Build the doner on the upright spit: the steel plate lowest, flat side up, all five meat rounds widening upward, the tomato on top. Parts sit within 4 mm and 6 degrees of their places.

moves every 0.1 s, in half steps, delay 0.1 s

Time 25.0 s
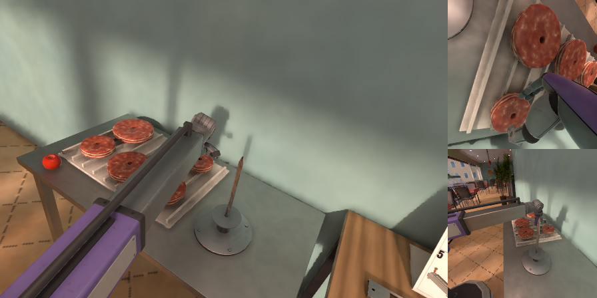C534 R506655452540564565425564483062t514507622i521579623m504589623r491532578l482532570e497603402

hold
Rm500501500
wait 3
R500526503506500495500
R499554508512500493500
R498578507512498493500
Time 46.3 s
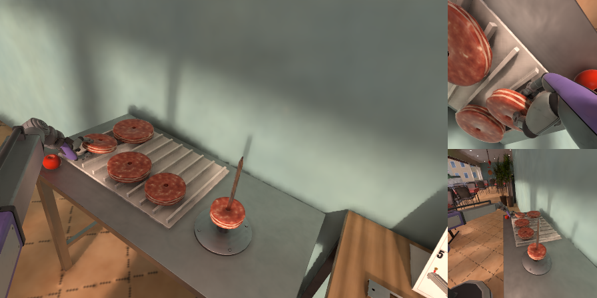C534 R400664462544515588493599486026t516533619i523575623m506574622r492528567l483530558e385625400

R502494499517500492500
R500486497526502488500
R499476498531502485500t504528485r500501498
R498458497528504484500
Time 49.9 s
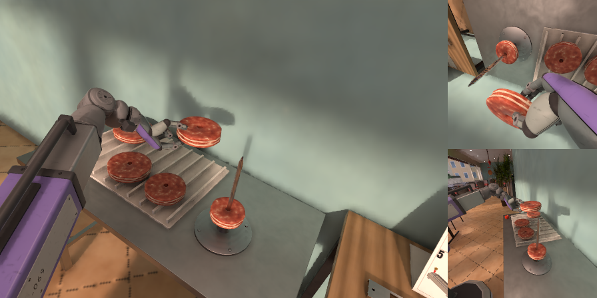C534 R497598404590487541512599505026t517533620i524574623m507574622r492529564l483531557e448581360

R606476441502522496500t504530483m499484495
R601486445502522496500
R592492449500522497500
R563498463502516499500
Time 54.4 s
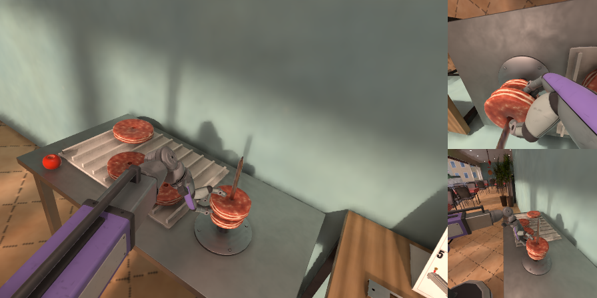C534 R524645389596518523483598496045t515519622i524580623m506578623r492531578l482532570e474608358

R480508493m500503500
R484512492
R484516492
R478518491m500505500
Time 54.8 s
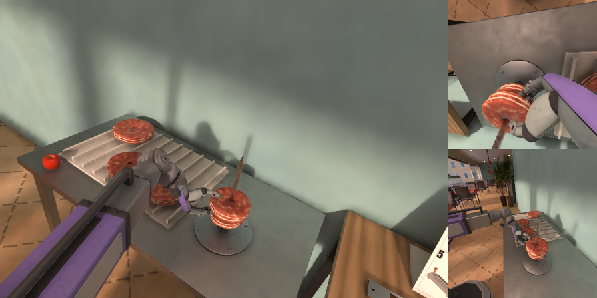C534 R520647388596517523483599496044t515519622i524577623m506578622r492531578l482532570e470610356

R464514489
R444500485i500501500
R429494488502494506500i500499500m500497500
R431496504509484516500m500495500
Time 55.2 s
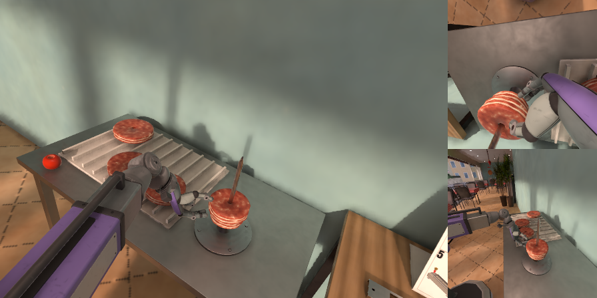C534 R512649386596517523483599496047t515519622i524579623m506583622r492531578l482532570e463611353

R439504518512474523500i500498500m500495500
R443506525516470528500
R442506526514470529500
R442506526515470531500
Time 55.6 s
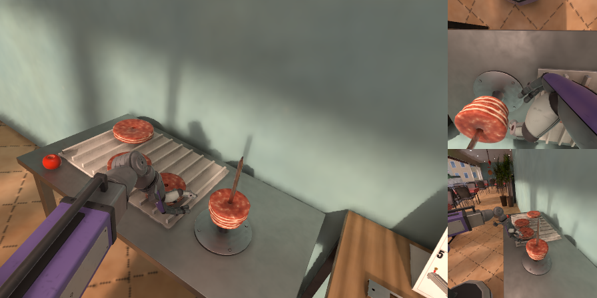C534 R500650390588528539470595500044t515518622i524578623m506578622r492531578l482532570e460608348

R442506526516468528500
R443504525516468528500
R443504525516468528500
R445506526515470531500
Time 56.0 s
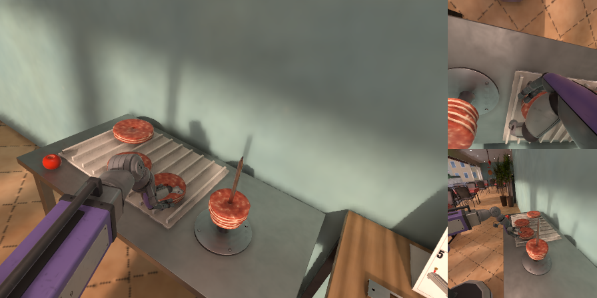C534 R488652395572538557453588501044t515518622i524577623m506578622r492531578l482532570e460607344

R445508526515468531500
R444506529517468530500
R455504523515474524500
hold
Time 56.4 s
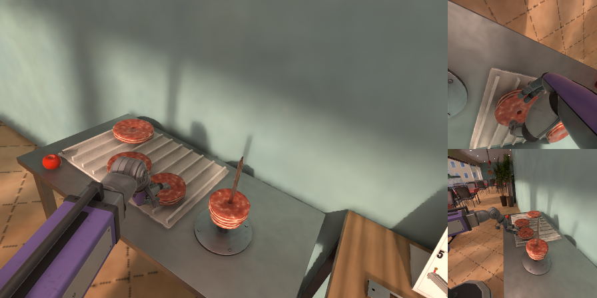C534 R476654401552543574438578498044t515518622i524577623m506578622r492531578l482532570e462608342

hold
R502498499501498502500
hold
hold
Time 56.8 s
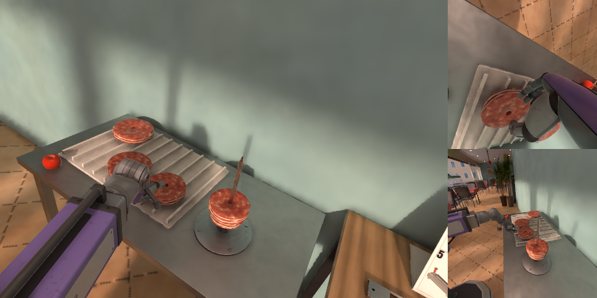C534 R475654402547543577435576498044t515518622i524577623m506578622r492531578l482532570e463609342

Rt499495500i497503500m498508500
Rm498514500
hold
Rt500499500
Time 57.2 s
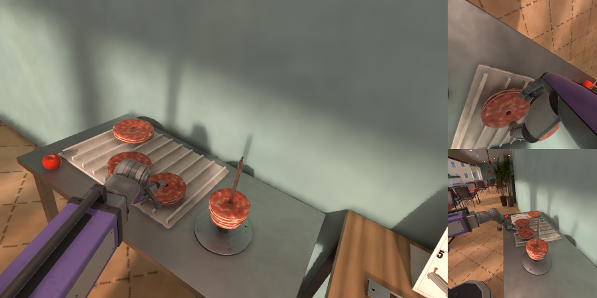C534 R475654402547543577435576498054t514514622i521580623m504588623r492531578l482532570e463609342

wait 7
R499500498
hold
hold
R500498497
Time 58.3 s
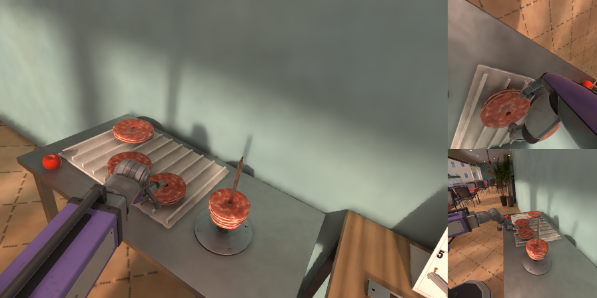C534 R474654402547543577435576498057t514514622i521580623m504591622r492531578l482532570e463609342

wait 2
R504526502
R506556505
R508576504
R504572502
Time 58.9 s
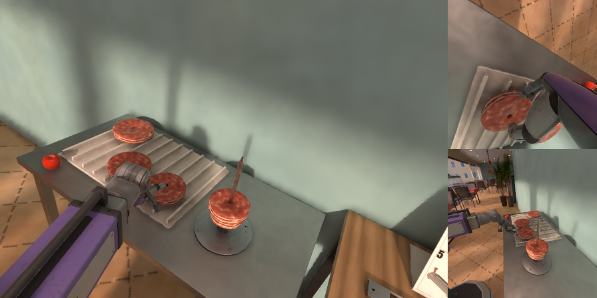C534 R475661403547543577435576498057t514514622i521580623m504591622r492531578l482532570e463616343

R506554505510500493500
R512536516520500487500
R519518526527500483500
R522506533528500484500
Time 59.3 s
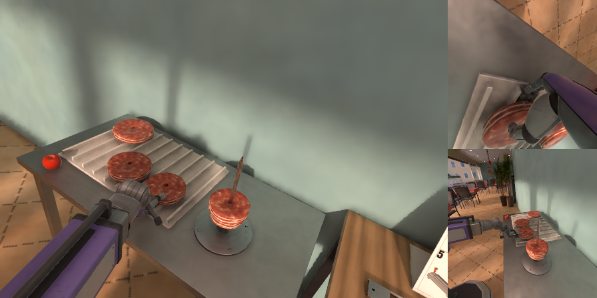C534 R477670405549535580438579504056t514514622i521579623m504590622r492531578l482532570e463625342

R517500527520500487500m500503501
R510500513i501502500m501504501
Ri500501500m502505501
Ri500500501m503505500
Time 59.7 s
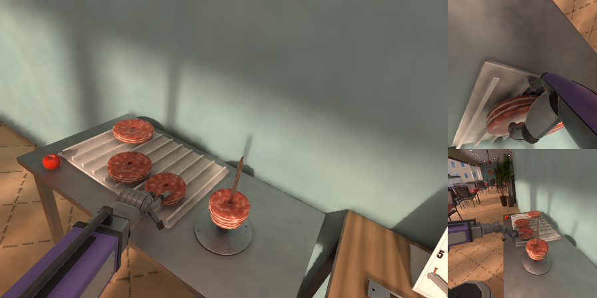C534 R479670409551523583443581513057t514514622i521580623m503592624r492531578l482532570e463628342

Rm504504499
R501498502498498491500t501502500i503503500m503499499
R500492503493494480500i503508499m503497499
R498486504487492470500t500502500i502508499m503496499
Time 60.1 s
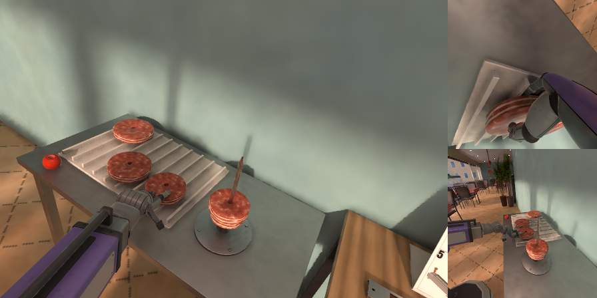C534 R479670409551523583444582512056t515515622i522581624m504590623r492531578l482532570e462628343

R496484505485492466500t500501500m502495500
R495484506487492465500m501500500
R495484506487492465500
R492484506487490465500t500501500i500495501m500497500
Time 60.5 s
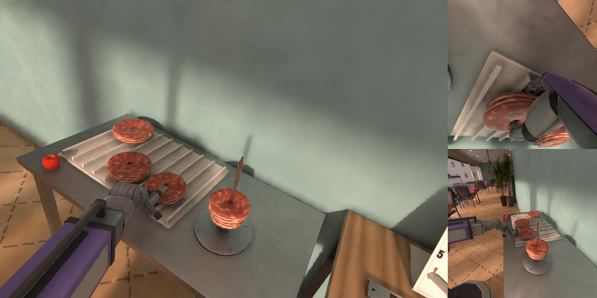C534 R478667411551519584462593501058t515516622i524589623m506589623r492531578l482532570e457626346

R492486506485490466500t501514497i499487501m500489499r500499497l501499498
R491486504486492468500t502528492i498479500m500482497r500499496l501499496
R491488504486492468500t503533488i498478499m500481496r500499496l502499496
R492490503489494476500t502522491i499485498r500499496l502500496
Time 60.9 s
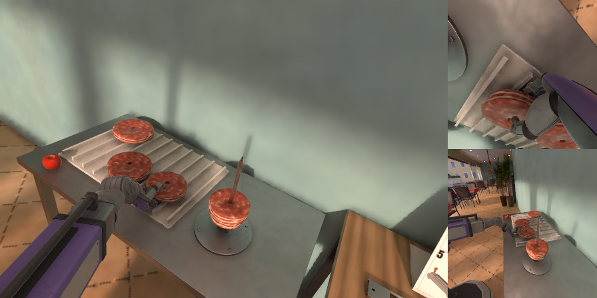C534 R476665412549516585483598491028t516534618i523576623m506578622r492530575l482531567e451625349

R496494501494496485500t502521491i499481496m499482495r500499496l502500496
Ri499480496r500499496l501499496
Rt502524489i499477495m499479494r500499496l500499496
Rt502525488m500481495r500499496l500499496
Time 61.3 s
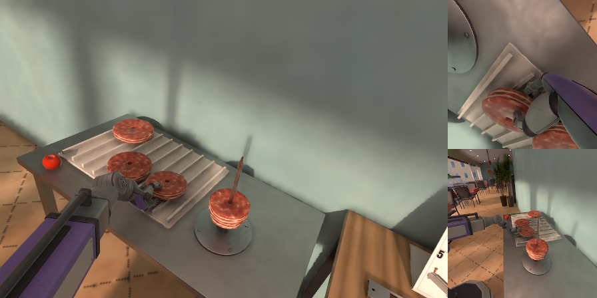C534 R475664413549515586493599486026t517534619i523575623m506576622r492529571l484531562e449625350

Rt501526487i498479496r500499496
Rt501526486r500499496l500500498
hold
Rr500500497l500501499
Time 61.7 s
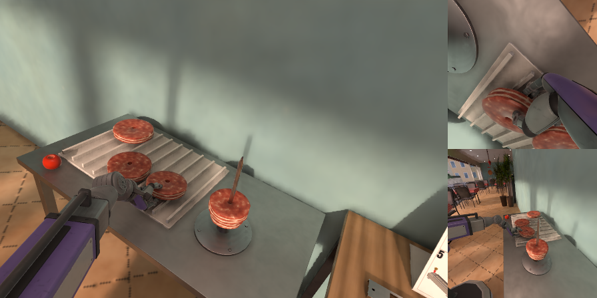C534 R475664413549515586493599487026t518535619i523575623m506576623r492528566l483530558e449625350

R502496499
hold
Rt500525487r500501498
hold
R502496499508500497500
R500494497519500488500
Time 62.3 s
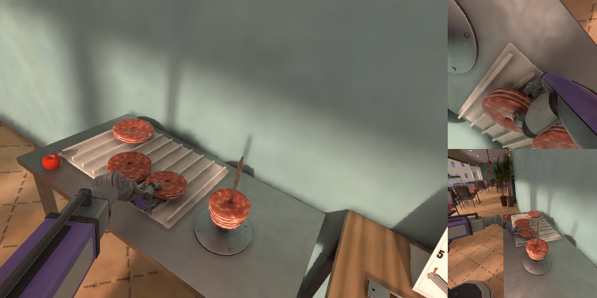C534 R476664413549514586493599488026t517534619i523575623m506576623r492529565l483531557e449625350

R502488496530500483500
R499480496534500479500
R498460497530502483500t502527486i499480496r500500498
R496432498520506490500
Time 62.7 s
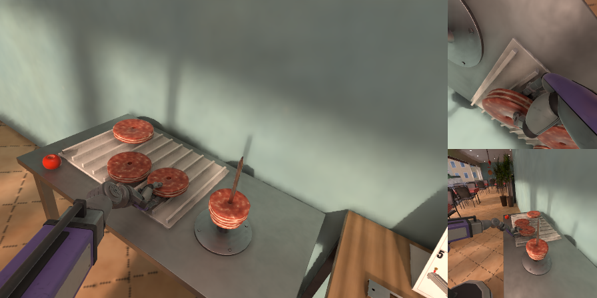C534 R476661413549493587504600506027t516534620i523575623m506576623r492529564l483531557e447630345

R497410500511510494500
R498400501506512498500
R498420501503510498500
R500450500
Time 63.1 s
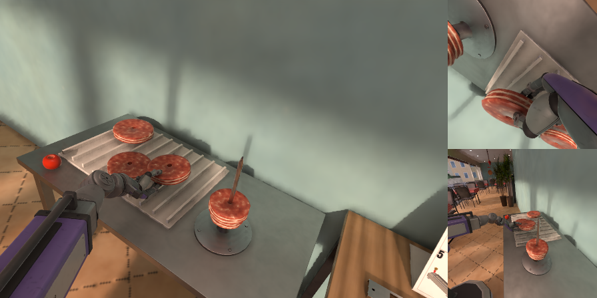C534 R475644413555489583506599509027t515533620i524574623m506576623r492529564l483531557e444619346

hold
hold
Rt503528485m499481494
R505492496504502499500
R522464486504510499500
